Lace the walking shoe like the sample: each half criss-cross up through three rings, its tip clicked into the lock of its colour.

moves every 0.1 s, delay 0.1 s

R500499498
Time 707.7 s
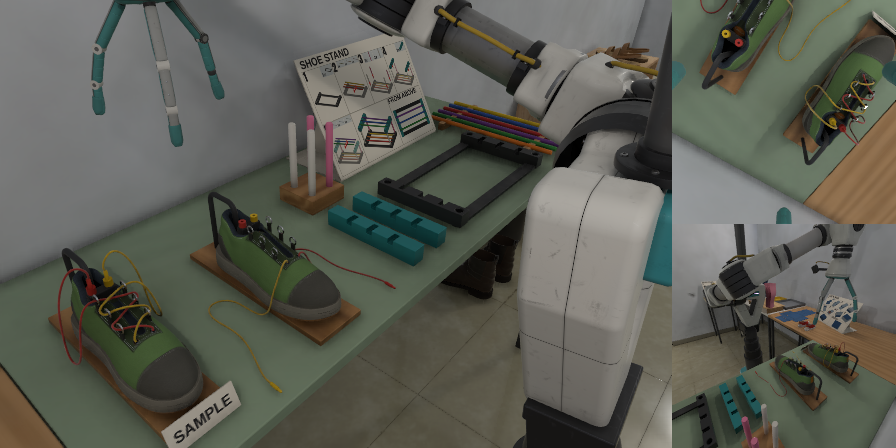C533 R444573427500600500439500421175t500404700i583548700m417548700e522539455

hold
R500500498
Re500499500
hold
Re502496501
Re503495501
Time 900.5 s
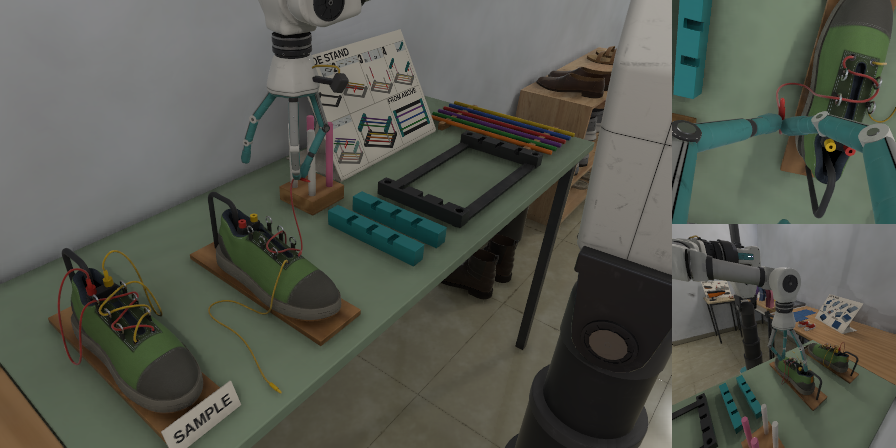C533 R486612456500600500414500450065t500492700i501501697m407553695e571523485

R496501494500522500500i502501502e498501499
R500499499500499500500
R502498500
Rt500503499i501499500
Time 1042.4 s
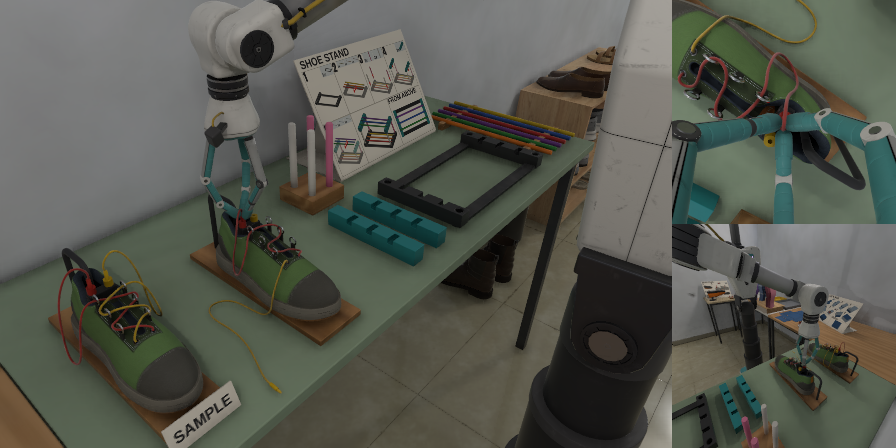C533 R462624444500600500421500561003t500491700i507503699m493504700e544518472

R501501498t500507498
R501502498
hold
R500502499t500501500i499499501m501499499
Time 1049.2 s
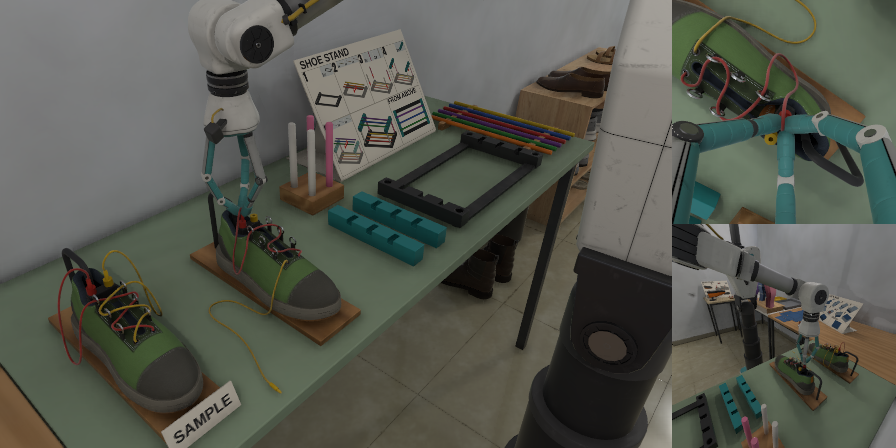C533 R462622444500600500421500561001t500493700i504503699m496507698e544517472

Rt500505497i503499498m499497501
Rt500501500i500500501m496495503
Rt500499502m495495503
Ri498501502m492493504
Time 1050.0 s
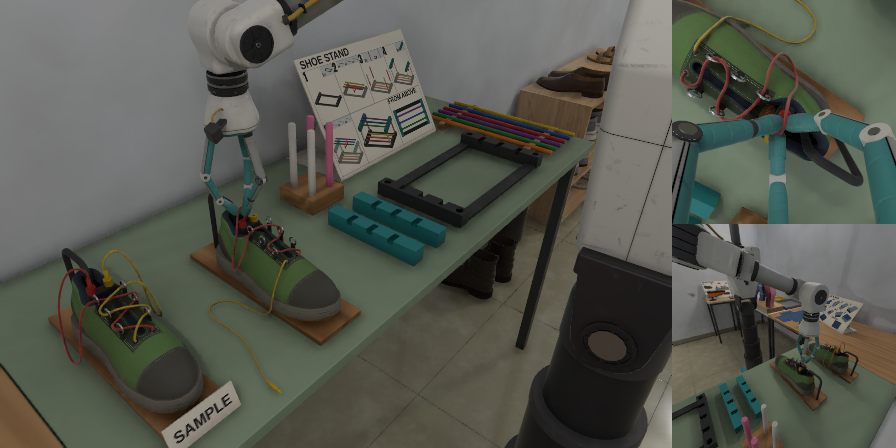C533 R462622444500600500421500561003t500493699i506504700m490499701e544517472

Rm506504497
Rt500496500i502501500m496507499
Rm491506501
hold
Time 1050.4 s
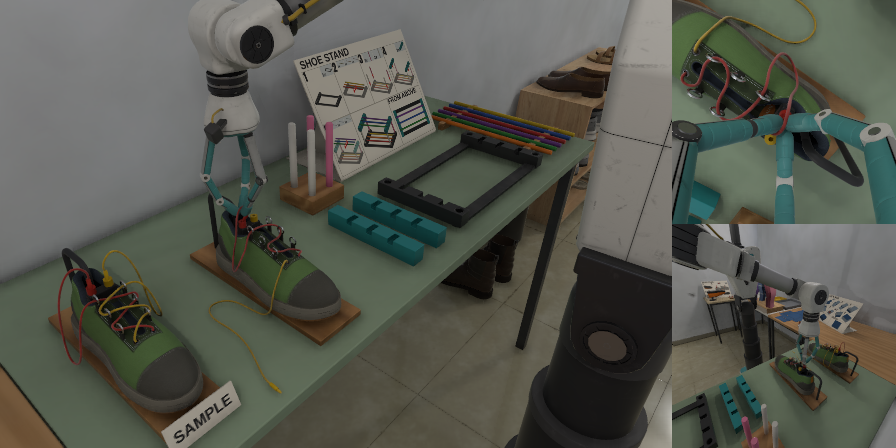C533 R462622444500600500421500561005t500491699i507504700m492506699e544517472

hold
Rt500499500
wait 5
Rt500491500i504502500
hold
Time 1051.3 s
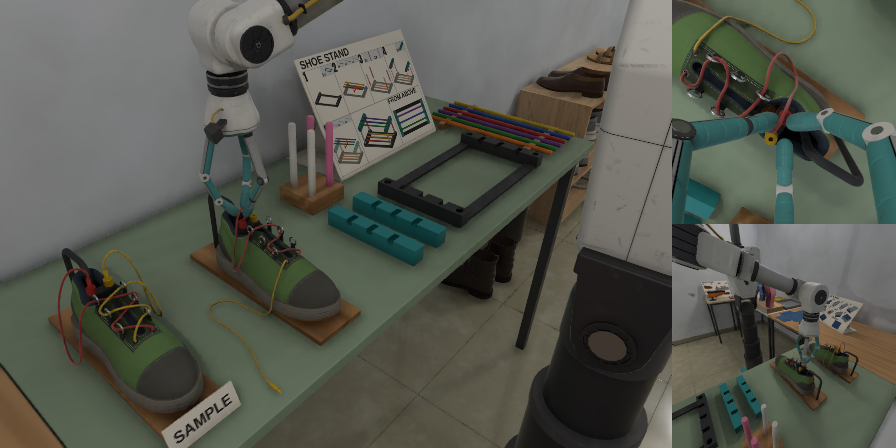C533 R462622444500600500421500561012t500489699i508505700m485509700e544517472

hold
hold
hold
hold
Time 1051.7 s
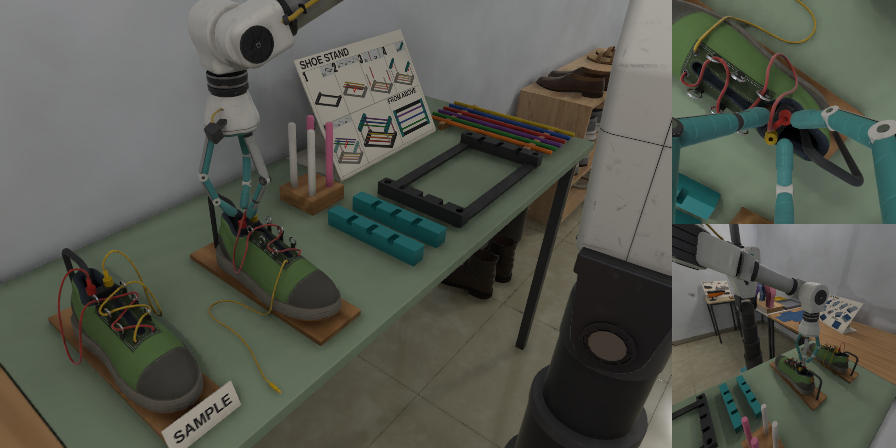C533 R462622444500600500421500561021t500480699i511507700m485509700e544517472

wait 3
Rt500493500i502501500
hold
Rt500495500
hold
hold
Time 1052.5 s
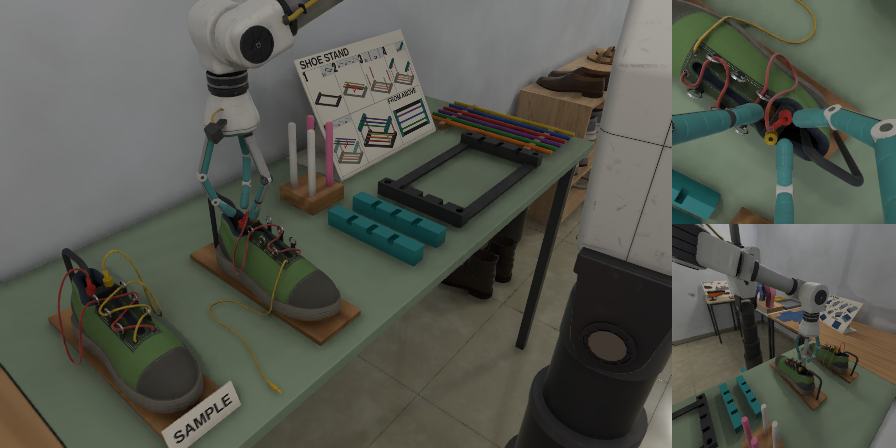C533 R462622444500600500421500561027t500473700i513508700m485509700e544517472

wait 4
R501499498500497500500
R500499498500493500500
R500499499500488500500
R500499499500484500500e500500500
R500499499500482500500
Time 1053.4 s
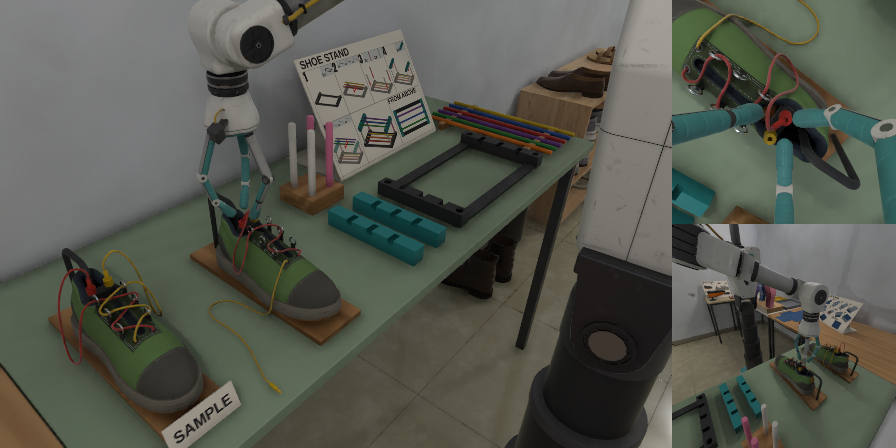C533 R462622444500600500418500558027t500473700i513508700m485509700e544517472

R500499499500482500500
R500499499500481500500
R500499499500481500500
R500499499500481500500e500500500
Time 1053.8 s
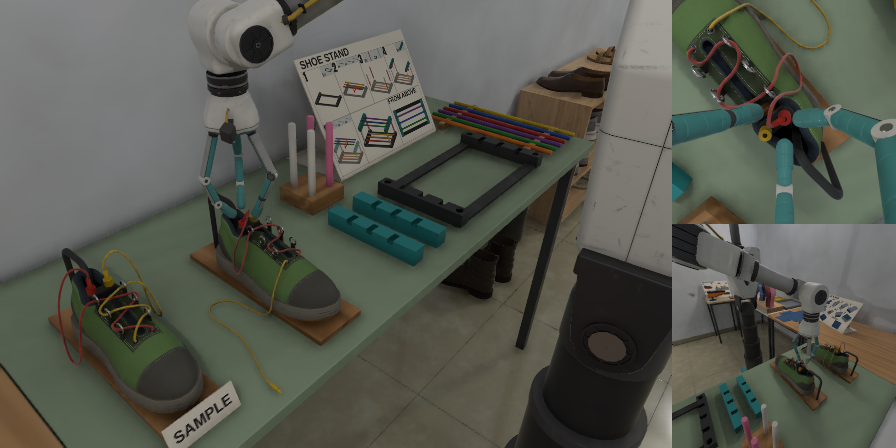C533 R462622444500600500408500540027t500473700i513508700m485509700e544517472

R500500499500481500500
R500501499500481500500
R500502499500482500500
R500503499500484500500
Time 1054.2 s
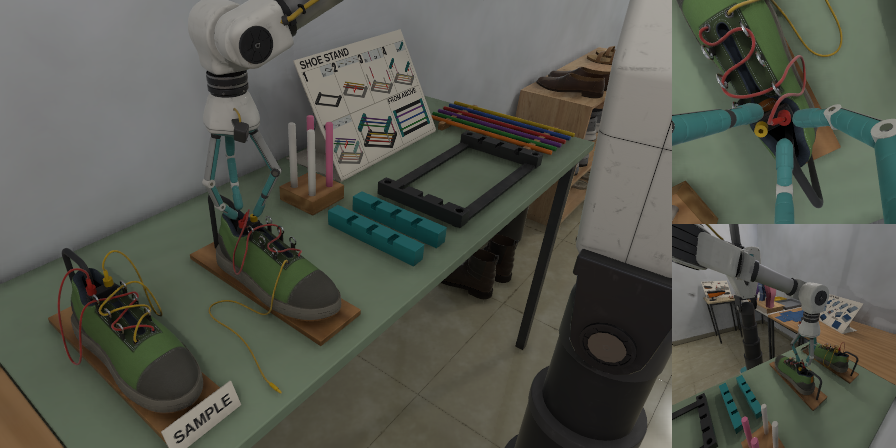C533 R462623444500600500402500518027t500473700i513508700m485509700e544517472

R500502499501488500500
R500501499501493500500
hold
R501500499500499500500
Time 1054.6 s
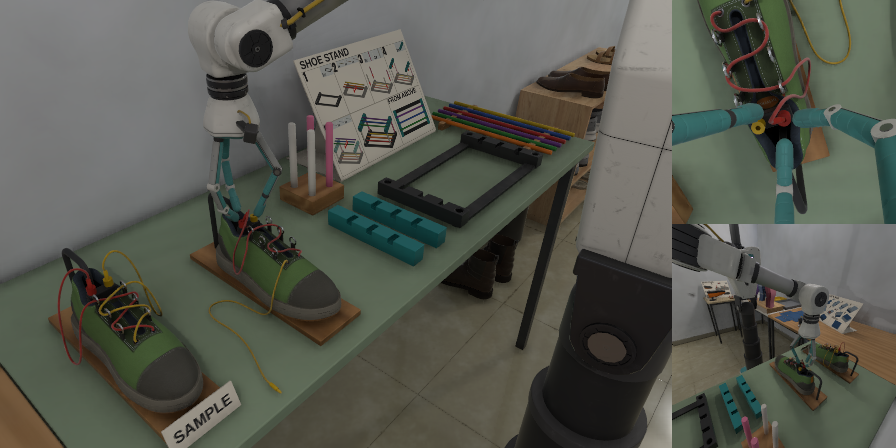C533 R462624445500600500400500500027t500473700i513508700m485509700e544518472

hold
hold
hold
R500498498t500504501i496498500m505496500
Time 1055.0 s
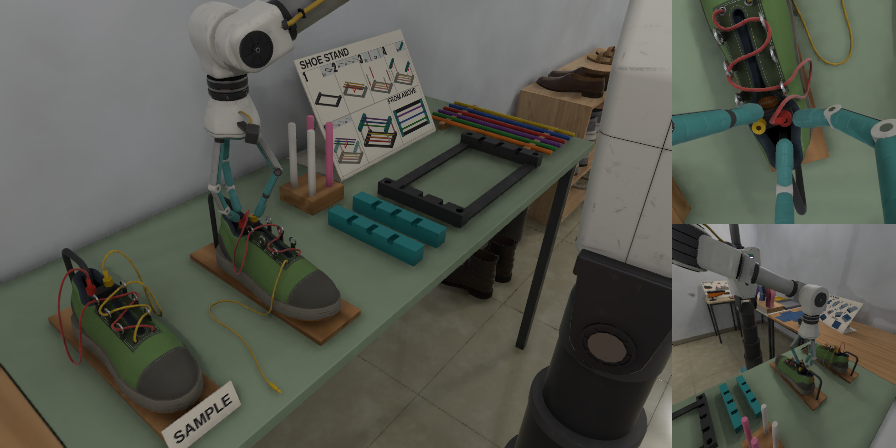C533 R462624445500600500400500499027t500473700i513508700m485509700e544518472

hold
Rt500505501
Rt500507500
Rt500507500
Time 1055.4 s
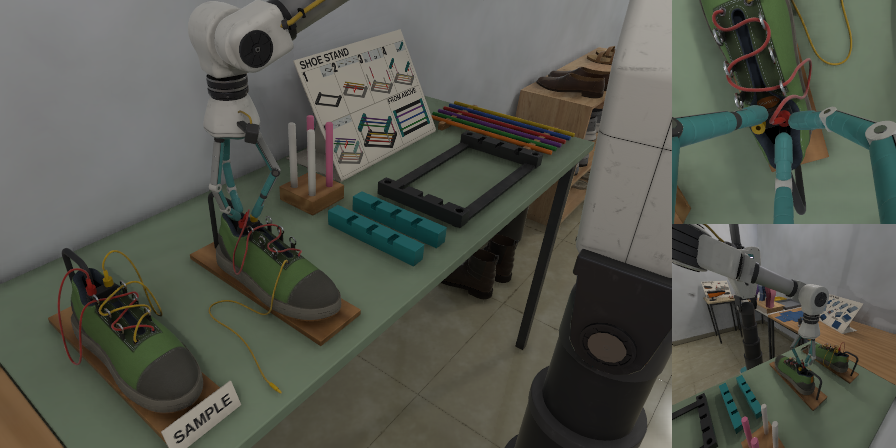C533 R462624445500600500400500499016t500478701i510506700m490505700e544518472

Rt500508499
Rt500506499
hold
Rt500502500
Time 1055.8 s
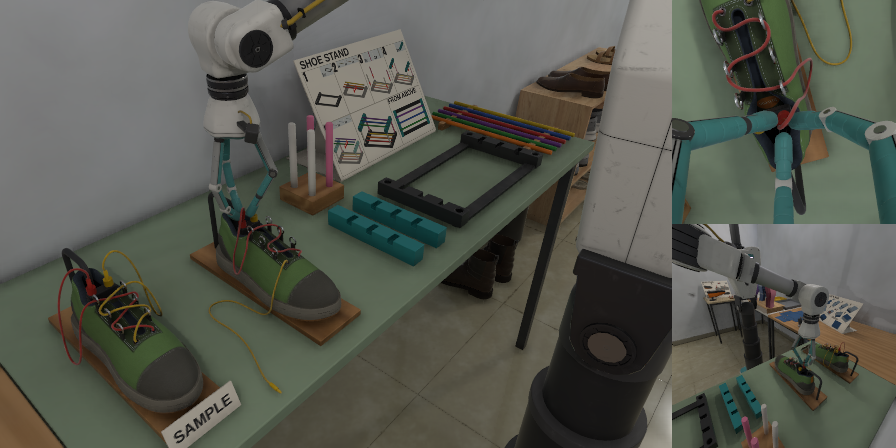C533 R462624445500600500400500499010t500488700i510506700m490505700e544518472

Rt500501500
hold
hold
Rt500505500i496497500m504498500
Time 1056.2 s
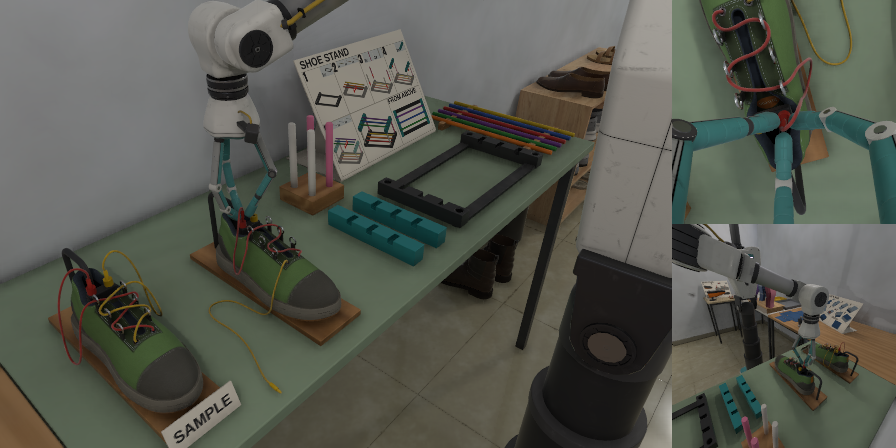C533 R462624445500600500400500499009t500489700i510506700m490505700e544518472

hold
Ri497498500
Rt500502499i497498499m503499499
Rt500503499i496497498m504498499
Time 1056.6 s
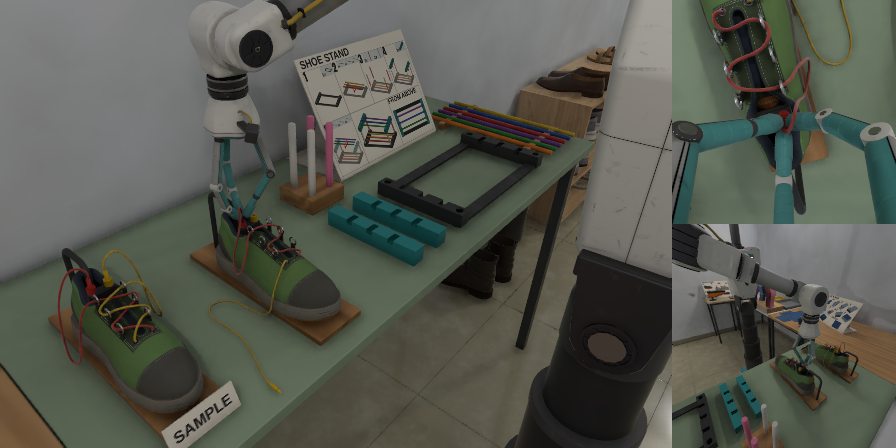C533 R462624445500600500400500499003t500492700i507504700m493504700e544518472

Rt500504498i494497497m506497498
Rt500505498i493496497m507497498
Ri492496497m507496498
Rt500506499i491495497m508496498
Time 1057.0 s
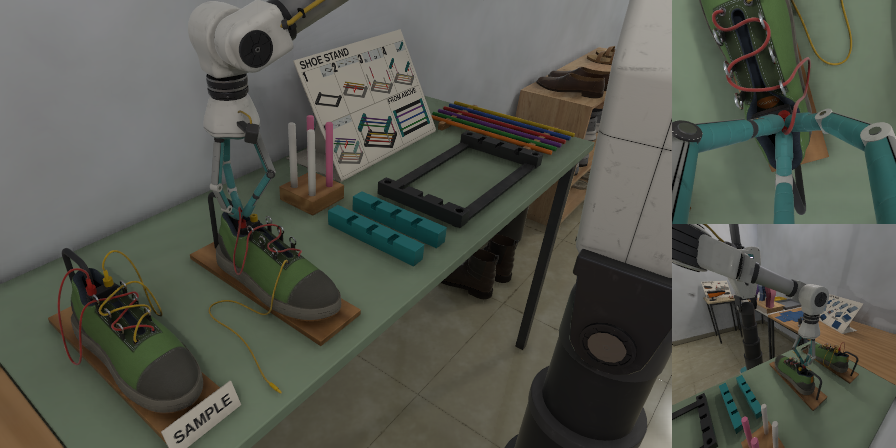C533 R462624445500600500400500499002t500493699i507504700m494504700e544518472

hold
hold
hold
Rt500500499i499499499m501499498
R501500498i498499499m502499497
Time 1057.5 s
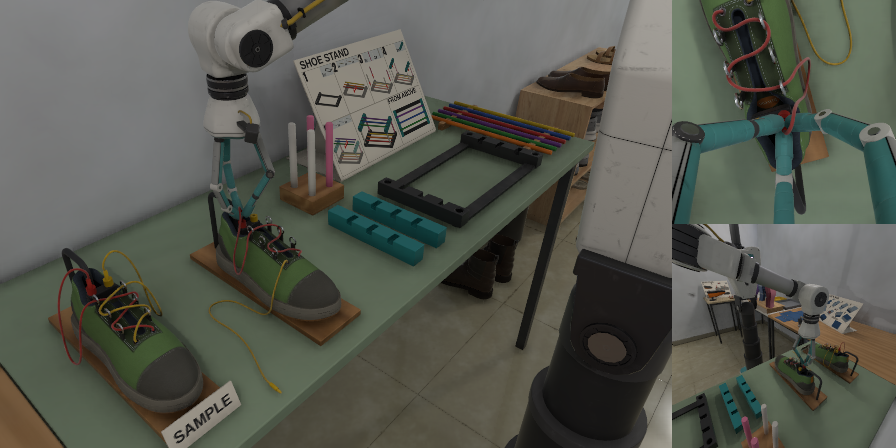C533 R462624445500600500400500499001t500494700i506504700m493504701e544518472

Ri497498499m503498497
Rt500502498i496497498m505497497
Rt500503499i495496498m506497498
Rt500504499i493496498m507496499
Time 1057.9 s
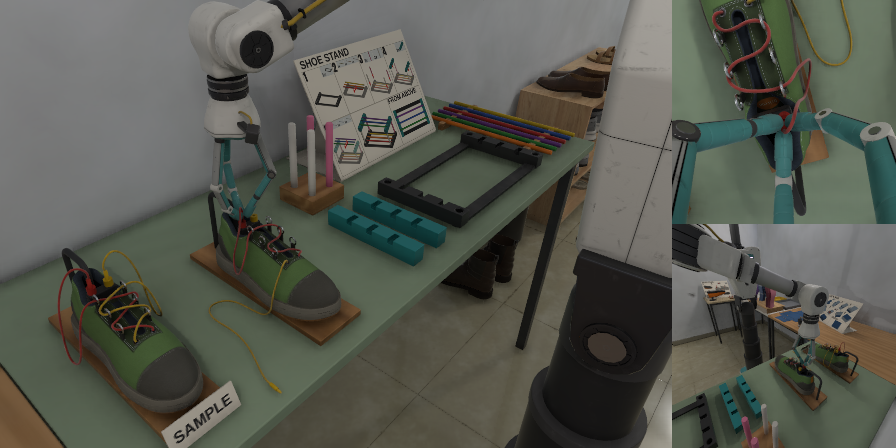C533 R462624445500600500400500499002t500492699i507503700m493503699e544518472

hold
hold
Rt500507499i493497496m506497497
Rt500510498i491497495m509497495
Rt500513497i490497495m510496495
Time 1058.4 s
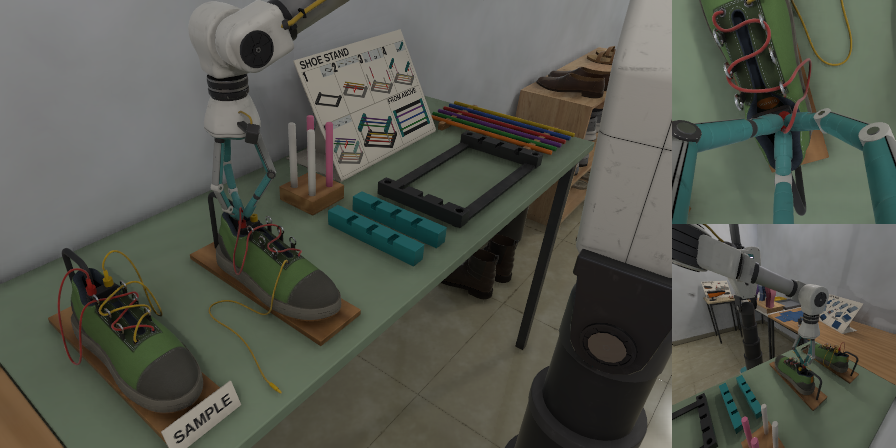C533 R462624445500600500400500499001t500493700i507503700m494503700e544518472

Rt500514495i487494494m513494494
Rt500514494i485491493m515491493
Rt500512494i484488492m516489492
hold
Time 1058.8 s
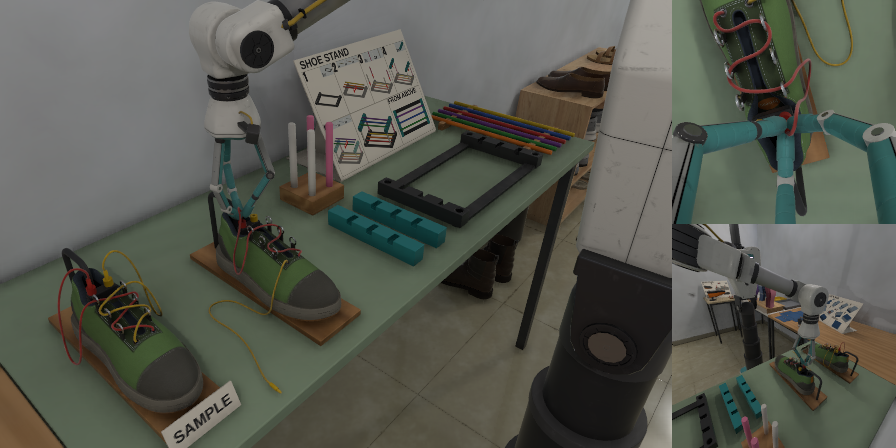C533 R463624445500600500400500499000t500497699i506506699m494505699e544518472

hold
hold
hold
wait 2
R501499498
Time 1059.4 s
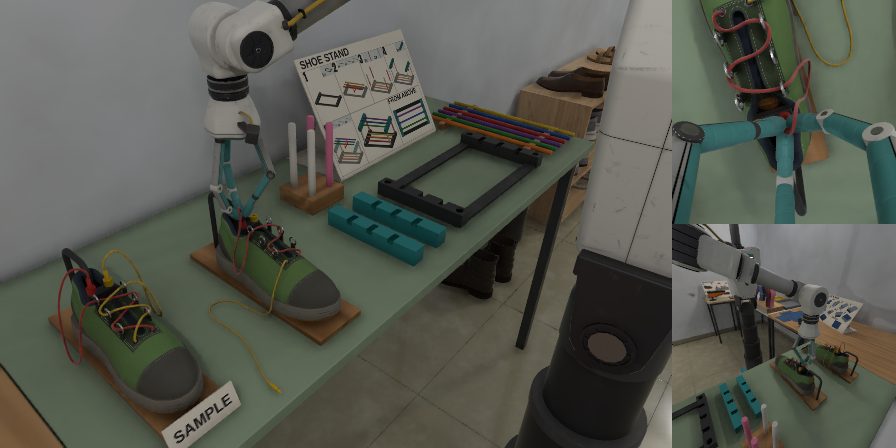C533 R463624445500600500400500499000t500496699i507505699m494504699e544518472

R501500498
R501501498
R500502498
R500502499
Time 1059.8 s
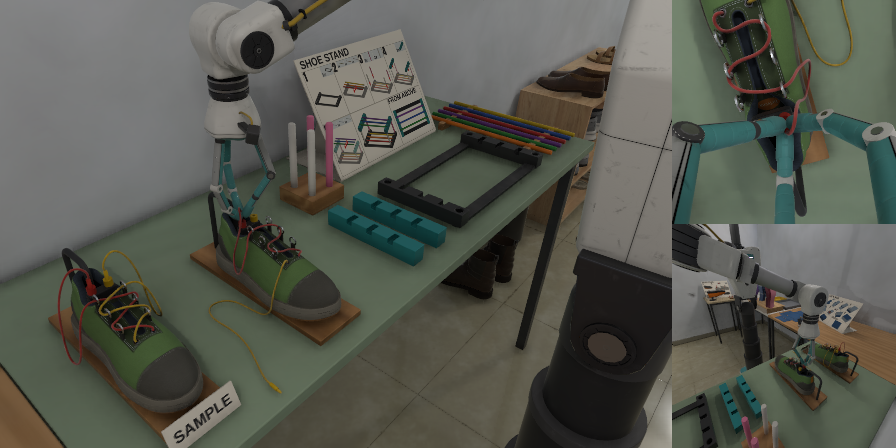C533 R463624445500600500400500499000t500496699i507505699m494504698e544518472

R500502499
R500503499
hold
R501503499
